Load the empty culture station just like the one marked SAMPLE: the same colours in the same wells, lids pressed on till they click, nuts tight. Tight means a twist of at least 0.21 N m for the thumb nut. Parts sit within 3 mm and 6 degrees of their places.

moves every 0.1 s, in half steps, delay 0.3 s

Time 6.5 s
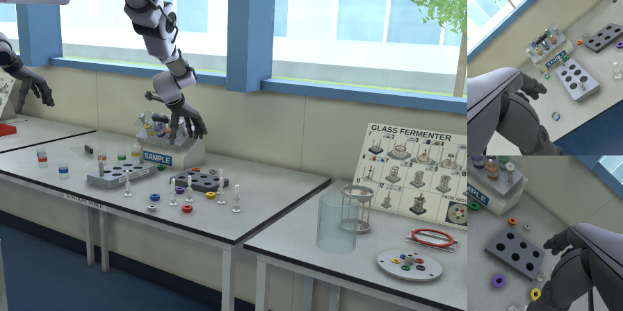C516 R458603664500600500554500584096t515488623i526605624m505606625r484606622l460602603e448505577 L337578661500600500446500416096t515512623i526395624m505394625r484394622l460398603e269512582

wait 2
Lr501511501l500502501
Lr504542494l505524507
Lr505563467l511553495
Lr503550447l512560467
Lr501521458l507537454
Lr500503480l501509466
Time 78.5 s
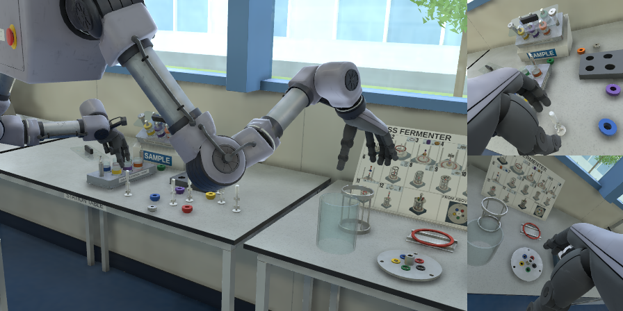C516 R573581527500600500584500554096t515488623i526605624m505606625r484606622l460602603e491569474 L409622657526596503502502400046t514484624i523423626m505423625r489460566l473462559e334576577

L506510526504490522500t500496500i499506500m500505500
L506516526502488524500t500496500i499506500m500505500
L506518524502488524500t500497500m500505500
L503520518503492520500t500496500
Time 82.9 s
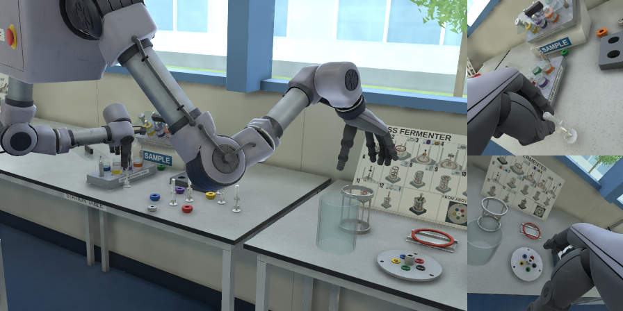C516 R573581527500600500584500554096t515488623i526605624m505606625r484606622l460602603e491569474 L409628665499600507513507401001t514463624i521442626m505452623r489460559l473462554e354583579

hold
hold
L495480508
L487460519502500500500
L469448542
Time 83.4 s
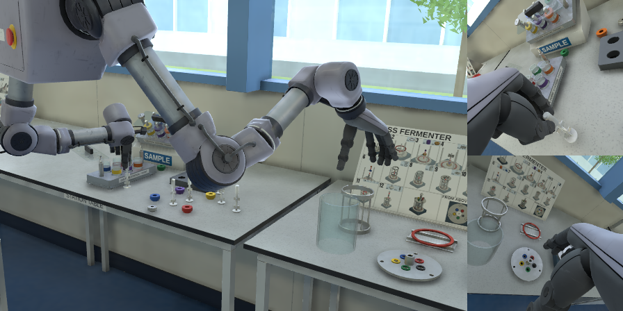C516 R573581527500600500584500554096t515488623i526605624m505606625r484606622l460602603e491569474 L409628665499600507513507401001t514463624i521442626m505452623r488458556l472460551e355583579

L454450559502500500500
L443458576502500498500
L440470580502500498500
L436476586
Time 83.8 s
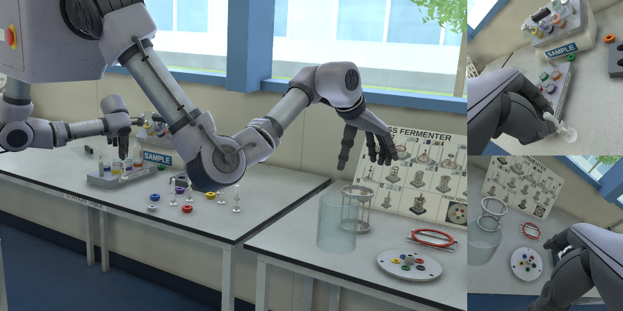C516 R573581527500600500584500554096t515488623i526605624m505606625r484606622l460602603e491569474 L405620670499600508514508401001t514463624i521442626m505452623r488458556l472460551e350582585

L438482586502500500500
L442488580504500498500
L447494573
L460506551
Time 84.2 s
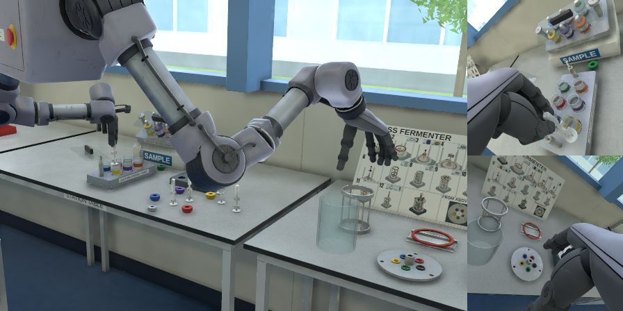C516 R573581527500600500584500554096t515488623i526605624m505606625r484606622l460602603e491569474 L392614688500600510513510401001t514463624i521442626m505452623r488458556l472460551e332569605

L474516530
L487514513
hold
L500500500502500500500
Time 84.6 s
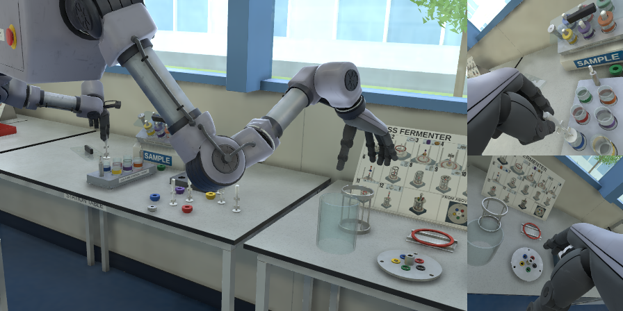C516 R573581527500600500584500554096t515488623i526605624m505606625r484606622l460602603e491569474 L382613701501599511513511402001t514463624i521442626m505452623r488458556l472460551e323555618

hold
hold
L502504500
L502510500
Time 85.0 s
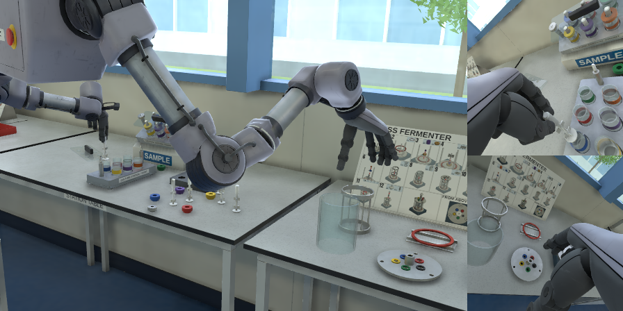C516 R573581527500600500584500554096t515488623i526605624m505606625r484606622l460602603e491569474 L381615702501599512513511402001t514463624i521442626m505452623r488458556l472460551e323555618

L502518500
L500526500
L500540502
L500548500
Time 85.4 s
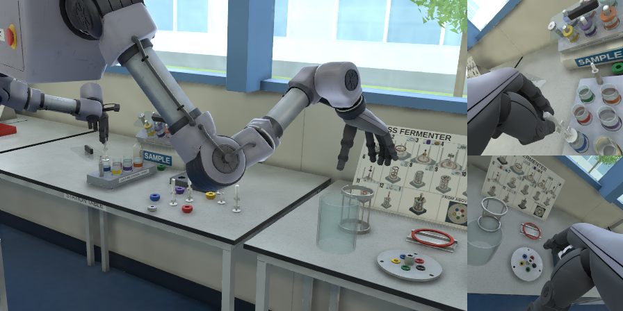C516 R573581527500600500584500554096t515488623i526605624m505606625r484606622l460602603e491569474 L382616702501599512513512402001t514463624i521442626m505452623r488458556l472460551e324556617

L500552500
L502546500
L500536500
L500524500
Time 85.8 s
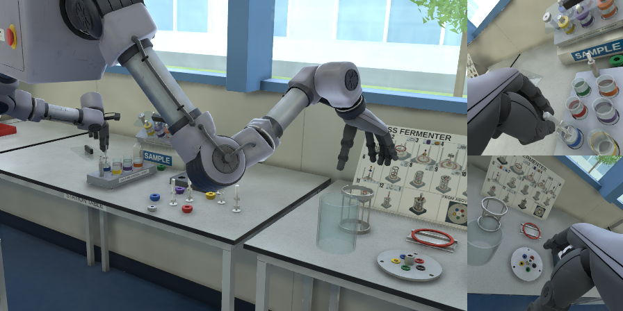C516 R573581527500600500584500554096t515488623i526605624m505606625r484606622l460602603e491569474 L381625702501599512513511402001t514463624i521442626m505452623r488458556l472460551e328563613

L498514500
hold
hold
hold
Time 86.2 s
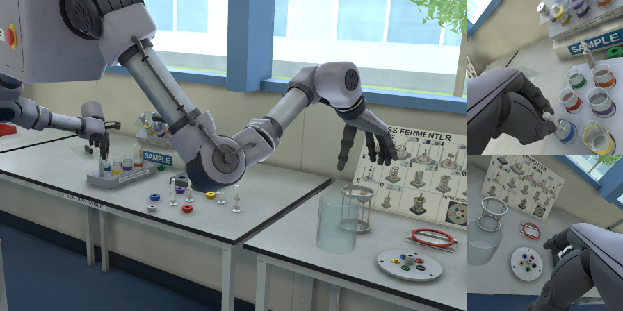C516 R573581527500600500584500554096t515488623i526605624m505606625r484606622l460602603e491569474 L382631703501599512513511402001t514463624i521442626m505452623r488458556l472460551e333567611

L500500500
hold
Lt504489496r500499500l500499500
hold
L500500500
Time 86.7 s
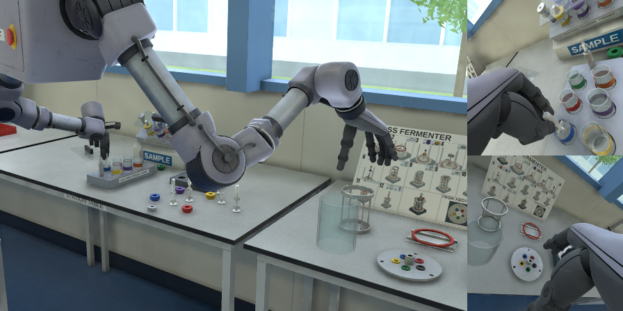C516 R573581527500600500584500554096t515488623i526605624m505606625r484606622l460602603e491569474 L382631703501599512513512402001t514463624i521442626m505452623r488458556l472460551e333567610

hold
hold
hold
Lt502492498i499508498
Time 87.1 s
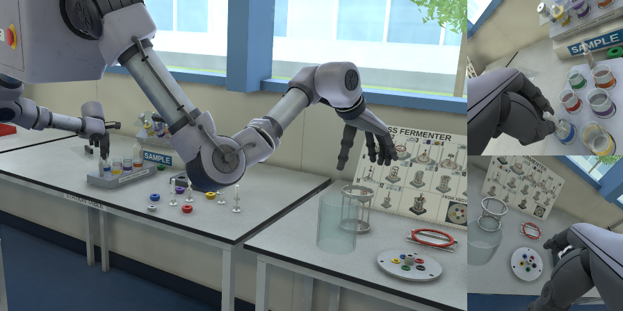C516 R573581527500600500584500554096t515488623i526605624m505606625r484606622l460602603e491569474 L382631703501599512513512402001t515463624i521442626m505452623r488457556l472460551e333567611

Lt501498499i500502499
Lt500501500i500500499m500499500
Li500499500
Lt500501500i500499500m500498500
Li500499500m500498500
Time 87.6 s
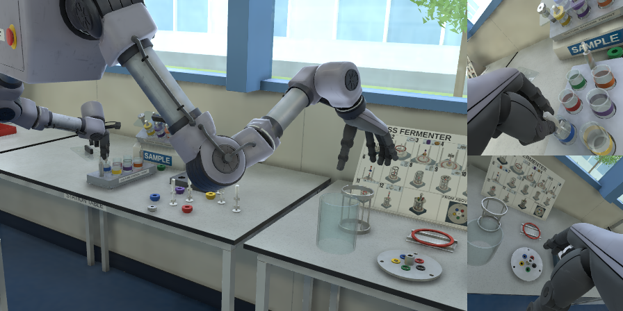C516 R573581527500600500584500554096t515488623i526605624m505606625r484606622l460602603e491569474 L382631703501599512513512402002t515463624i521442626m505452623r488457556l472460551e333567611

Lt500503500i500497500m500496501
Lt501507500i501494499m500489501r500501503l500501503
Lt501508500i501494499m500486502r500502506l500501504
Lr500503507l500501504
Lt500502500i500498500m500494501r500501505l500501504
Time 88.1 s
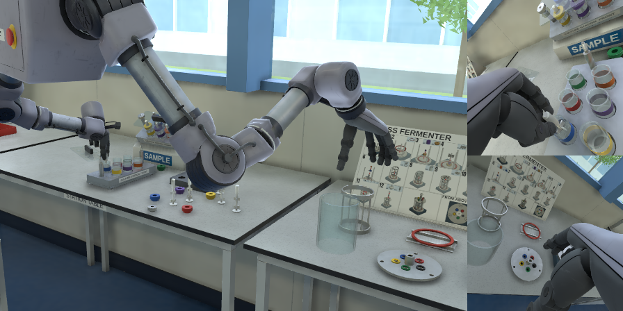C516 R573581527500600500584500554096t515488623i526605624m505606625r484606622l460602603e491569474 L382631703501599512513512402007t514466624i522439626m505449623r488457556l472460551e333567611

Lr500500504l500501504
L500496500r500500503l500501503
L502484500l500501502
L504468496500502500500
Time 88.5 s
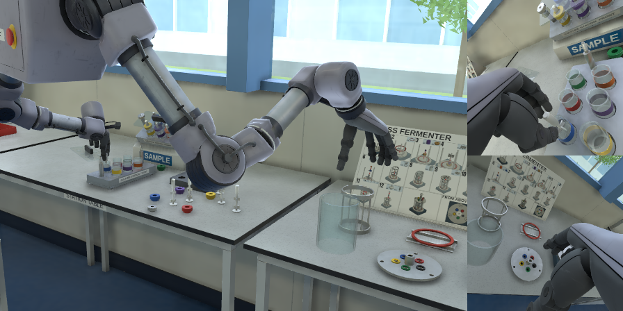C516 R573581527500600500584500554096t515488623i526605624m505606625r484606622l460602603e491569474 L382631703501599512513512402024t515473624i522433625m505435625r489460563l473461556e333567611

L513450489500506500500m500499500
L526438478500514500500
L549444459498524500500
L566458442498532502500
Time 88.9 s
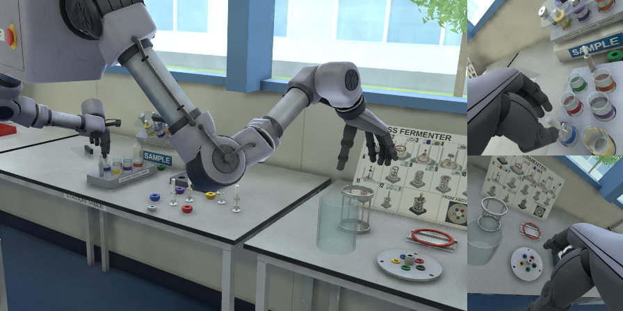C516 R573581527500600500584500554096t515488623i526605624m505606625r484606622l460602603e491569474 L382628702501599512513512402024t515473624i522433625m505434625r489460566l473462559e332566611

L577480435498536502500
L579498437498538500500
L578508439498538500500
L576514439498538500500
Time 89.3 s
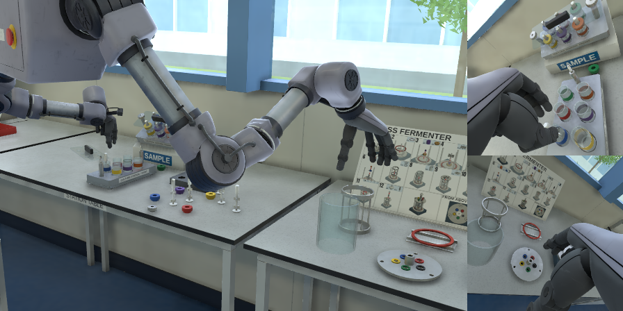C516 R573581527500600500584500554096t515488623i526605624m505606625r484606622l460602603e491569474 L391617695502599511497512401024t515473624i522433625m505434625r489460566l473462559e326562612

L579516437498538500500
L580518437498538500500
L576518441498536500500
L576518441498538500500
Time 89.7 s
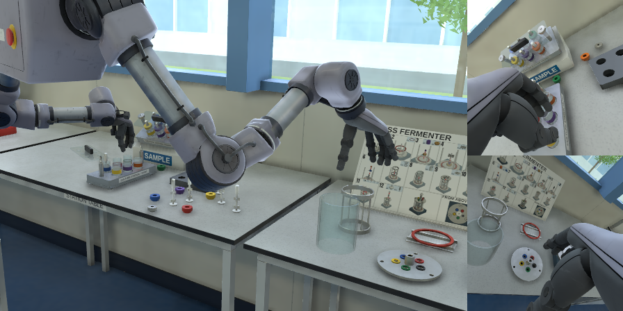C516 R573581527500600500584500554096t515488623i526605624m505606625r484606622l460602603e491569474 L408618681504599510470510405024t515473624i522433625m505434625r489460566l473462559e334572602

L579516437500538502500
L577516435500538502500
L579514435500538500500
L574514441498536500500
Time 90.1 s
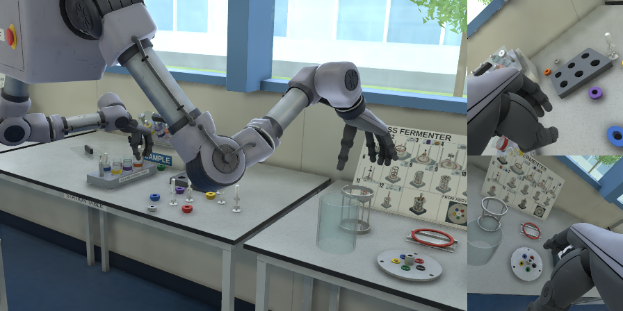C516 R573581527500600500584500554096t515488623i526605624m505606625r484606622l460602603e491569474 L422621670506600507448509415024t515473624i522433625m505434625r489460566l473462559e348580590

L570516445498534502500
L559518452500530500500
L545518463500522500500
L528516476498516500500
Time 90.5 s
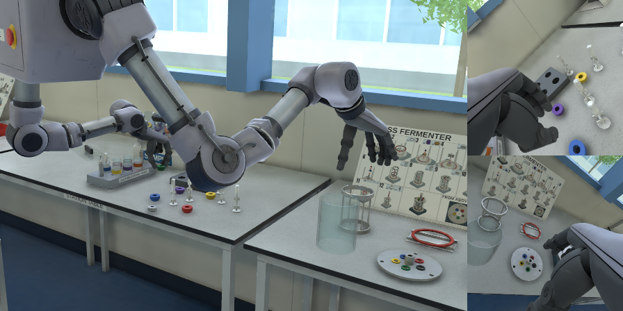C516 R573581527500600500584500554096t515488623i526605624m505606625r484606622l460602603e491569474 L441624655507600506425509435024t515473624i522433625m505434625r489460566l473462559e363585579

L515508489
hold
L500500498500500500500
hold
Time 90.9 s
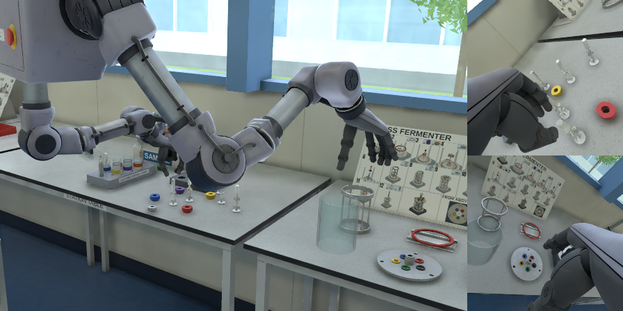C516 R573581527500600500584500554096t515488623i526605624m505606625r484606622l460602603e491569474 L451628646507600504414508449024t515473624i522433625m505434625r489460566l473462559e372586575

L498504500
L498514500
L496524498
L496526498
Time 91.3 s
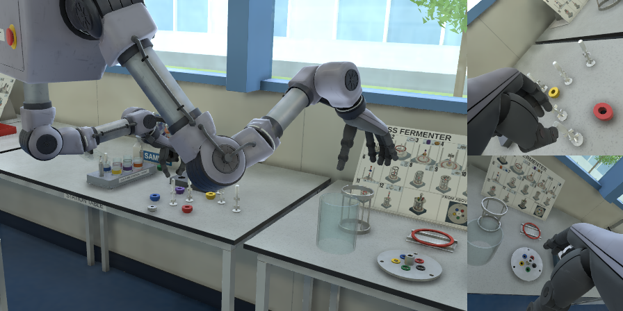C516 R573581527500600500584500554096t515488623i526605624m505606625r484606622l460602603e491569474 L452628646507600504414508450024t515473624i522433625m505433625r489460566l473462559e372586574

L496526498
L498520500
L500514500
L500506502
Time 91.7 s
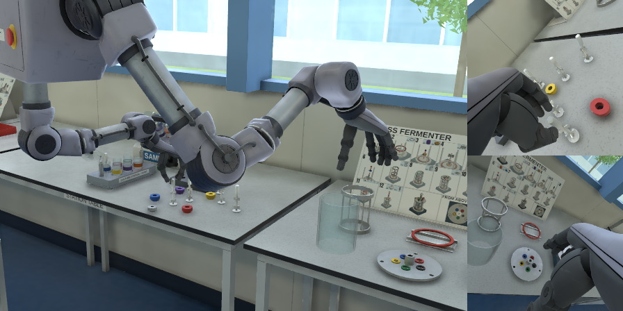C516 R573581527500600500584500554096t515488623i526605624m505606625r484606622l460602603e491569474 L451633646507600504414508450024t515473624i522433625m505434625r489460566l473462559e372586574

hold
hold
hold
Lt500499500i500501500m500501500
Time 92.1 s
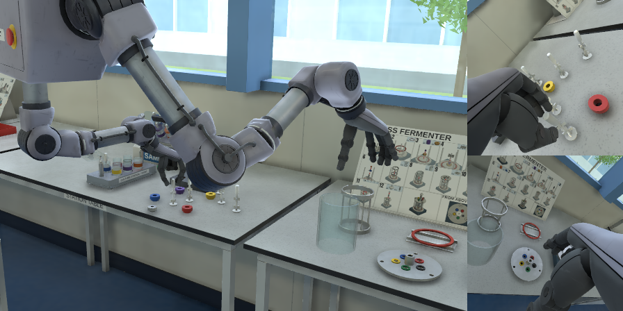C516 R573581527500600500584500554096t515488623i526605624m505606625r484606622l460602603e491569474 L451636646507600504414508450024t515473624i522433625m505434625r489460566l473462559e371586574

Lt500496500i500504500m500504500
hold
Lt500496500i500504500m500504500
Lt500497500i500504500m500504500
Lt500497500i500504500m500504500
Lt500497500i500505500m500504500
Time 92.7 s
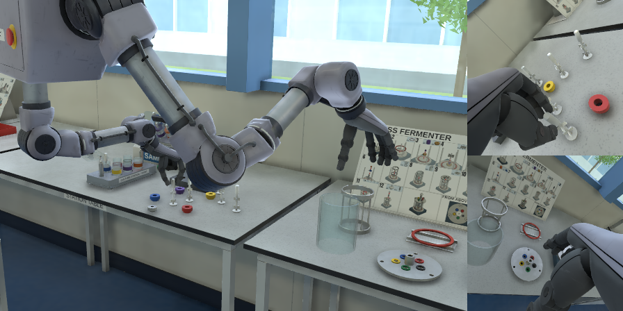C516 R573581527500600500584500554096t515488623i526605624m505606625r484606622l460602603e491569474 L451636646507600504414508450018t515469624i522437625m505437625r489460566l473462559e371586574

Lt500497500i500505500m500504500
Lt500497500i500505500m500504500
Lt500501500i500499500m500504500
Li500499499m500504500
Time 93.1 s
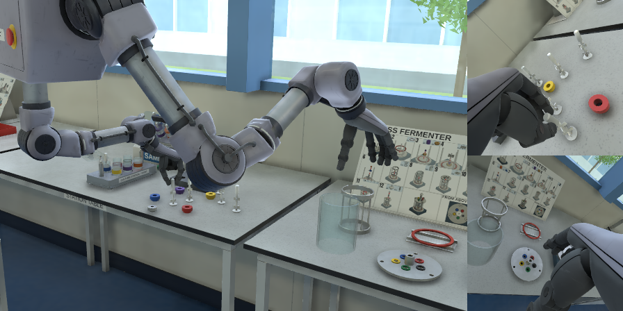C516 R573581527500600500584500554096t515488623i526605624m505606625r484606622l460602603e491569474 L451636646507600504414508450009t515466624i521441625m505442625r489460566l473462559e371586574

L500498498m500504500
L500492500t500495499i500505499m500500499
L500480500t501490498i499507499m500501499r500500498l500500498
L500470502t501486496i499509498m500503498r500500497
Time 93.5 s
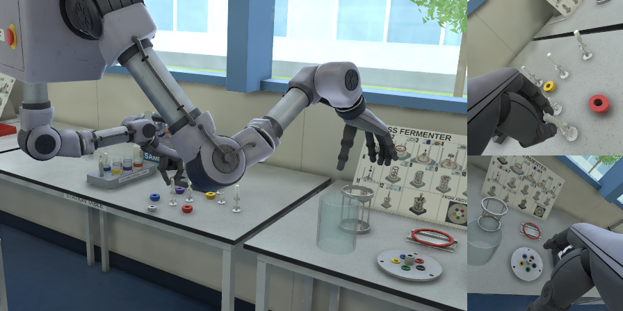C516 R573581527500600500584500554096t515488623i526605624m505606625r484606622l460602603e491569474 L451635646507600504414508450008t515467624i521442625m505447625r489460566l473462559e371586574

L500466500r500500497l500500497
L500468500i499510497r500500497
L500480500t503489497i499511496r500500497l500500498
Li499512496r500500497l500500498
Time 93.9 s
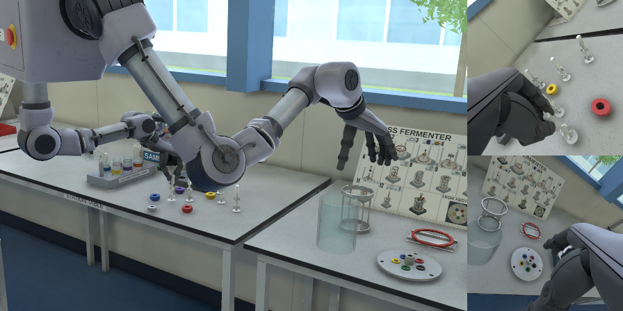C516 R573581527500600500584500554096t515488623i526605624m505606625r484606622l460602603e491569474 L451631646507600504414508450002t514463624i521442626m505450623r489460564l473462557e371586574

Lr500500497l500500498
hold
L498498502r500499497l500499498
L489488515
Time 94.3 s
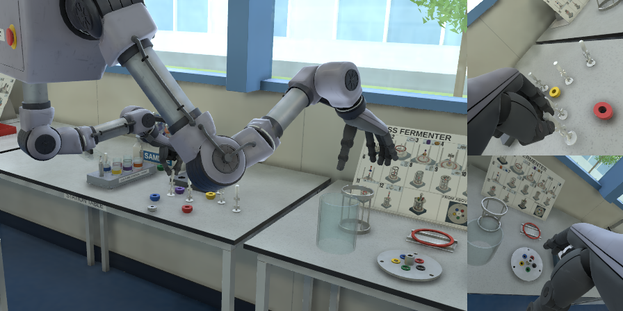C516 R573581527500600500584500554096t515488623i526605624m505606625r484606622l460602603e491569474 L451627646507600504414508450001t514463624i521442626m505451623r489460559l473462554e371586574

L476480530
L460476551500500498500t504489497r500499499l500499499
L450478563
L443478572500500496500
L438478578
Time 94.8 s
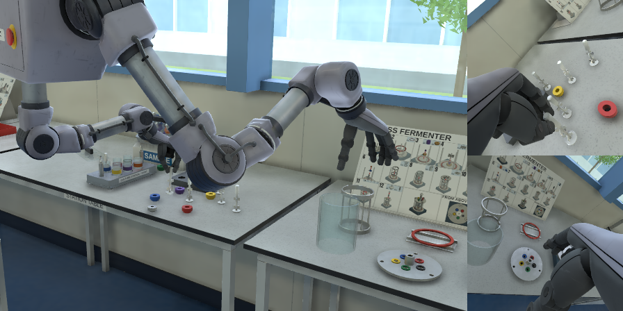C516 R573581527500600500584500554096t515488623i526605624m505606625r484606622l460602603e491569474 L449625649507600504414508450001t514463624i521443626m505451623r488459557l473461552e368585578

L435478578498500496500t504489496r500499500l500499499
L430480579
L434482580500500496500
L436482580500500496500
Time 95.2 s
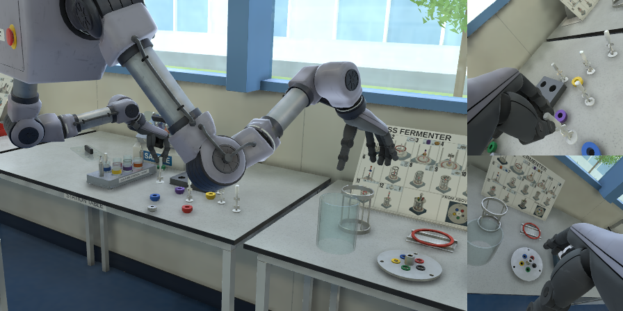C516 R573581527500600500584500554096t515488623i526605624m505606625r484606622l460602603e491569474 L437621663509599504414510450001t514463624i521442626m505451623r488458556l472461552e352580596

L436482580
L434482580500500498500
L434482580500500496500
L436486578500500496500
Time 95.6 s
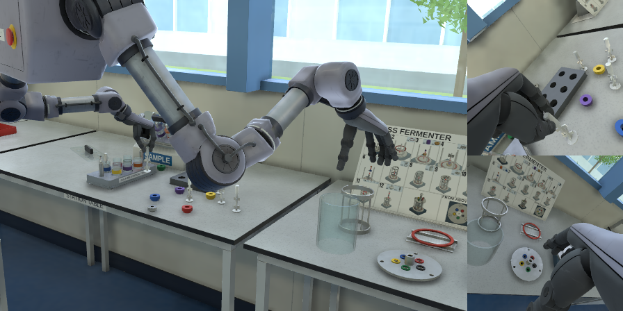C516 R573581527500600500584500554096t515488623i526605624m505606625r484606622l460602603e491569474 L423617680512599503414512450002t515463624i521442626m505451623r488457556l472460551e334566615

L443492570
L450500561500498498500
L463510542
L478514527500500498500
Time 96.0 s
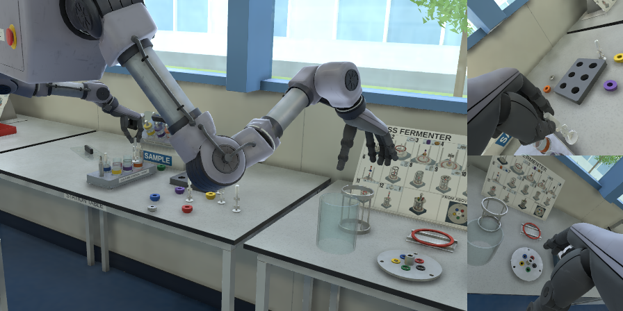C516 R573581527500600500584500554096t515488623i526605624m505606625r484606622l460602603e491569474 L410613697514599503414514450002t515463624i521442626m505451623r488457556l472460551e326549628

L491512511
hold
hold
hold
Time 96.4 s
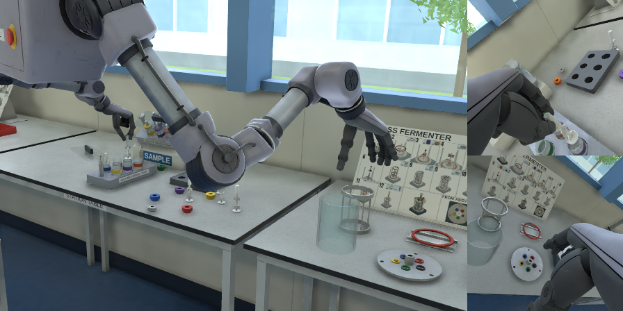C516 R573581527500600500584500554096t515488623i526605624m505606625r484606622l460602603e491569474 L401614707516599503415515450002t515463624i521442626m505451623r488457556l472460551e326544633

hold
Lt503490497i499513495m500501500
L500502500500500502500
L498504500502500504500
L498506500
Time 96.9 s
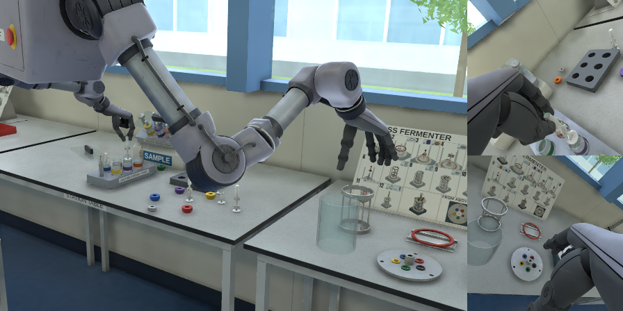C516 R573581527500600500584500554096t515488623i526605624m505606625r484606622l460602603e491569474 L401615707516599503415515450002t515463624i521442626m505451623r488457556l472460551e327545633

L500512498
L500520500502500500500
L500530500
L500540502
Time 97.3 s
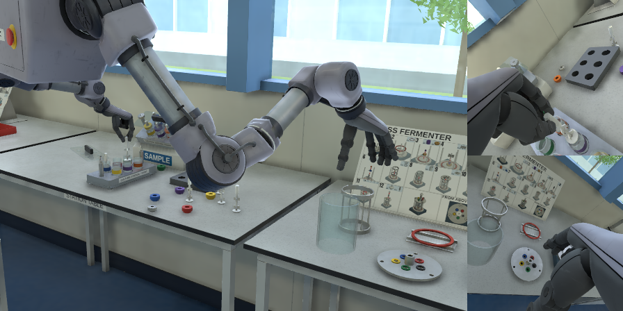C516 R573581527500600500584500554096t515488623i526605624m505606625r484606622l460602603e491569474 L401616707514599504415514450001t515464624i521443626m505452623r488457556l472460551e327546632

L500550502
L502548500
L502538498
L500528498
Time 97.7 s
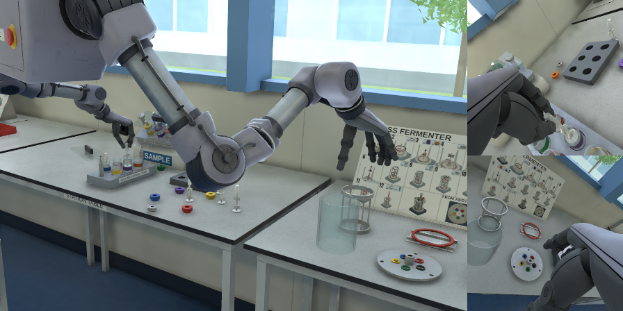C516 R573581527500600500584500554096t515488623i526605624m505606625r484606622l460602603e491569474 L401623707514599504415514450001t515464624i521443626m505452623r488457556l472460551e330551630

L500518500
L500508500
hold
hold
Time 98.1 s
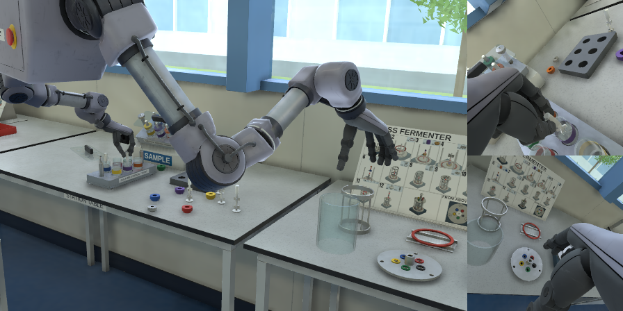C516 R573581527500600500584500554096t515488623i526605624m505606625r484606622l460602603e491569474 L401631707514599505415514450001t515464624i521443626m505452623r488457556l472460551e336557628

Lt502492498i499509497
Lt501497499i500503499
Lt500501500i500499500
Lm500499500
Lt500501500m500498500
Lt500501500i500499500
Lt500503500i500497500m500496501
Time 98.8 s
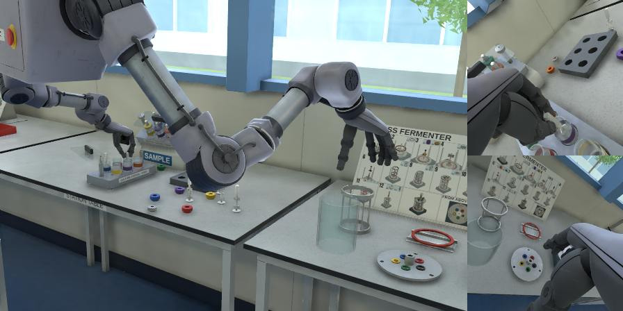C516 R573581527500600500584500554096t515488623i526605624m505606625r484606622l460602603e491569474 L401631707514599505415514450003t515464624i521442626m505452623r488457556l472460551e337557628

Lt500507500i501493499m500490501r500501503l500501502
Lt500508500i501492499m500486502r500502506l500501504
Lt500505500i500495499m500488501r500503507l500501504
Lt500501500m500493501r500501505l500501505
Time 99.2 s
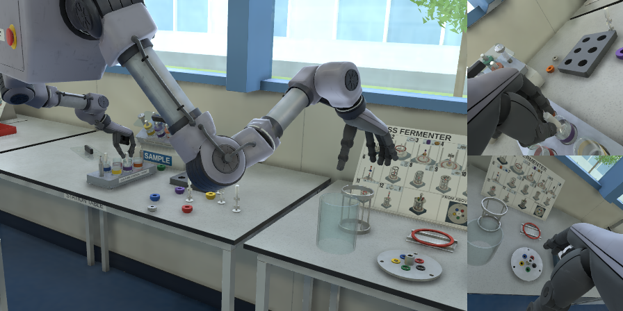C516 R573581527500600500584500554096t515488623i526605624m505606625r484606622l460602603e491569474 L401631707514599505415514450008t515467624i522439626m505448623r488457556l472460551e337557628

Lr500500504l500501504
L500498500l500501504
L500486500r500500502
L500470498
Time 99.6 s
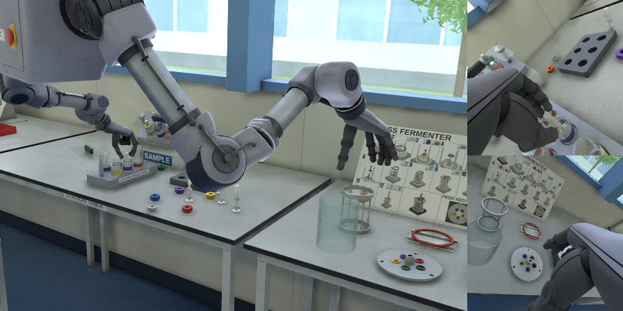C516 R573581527500600500584500554096t515488623i526605624m505606625r484606622l460602603e491569474 L401631707514599505415514450024t515473624i522433625m505435625r489460564l473461556e337557628

L509452491
L522440477500498502500
L547444459
L566458444498496502500
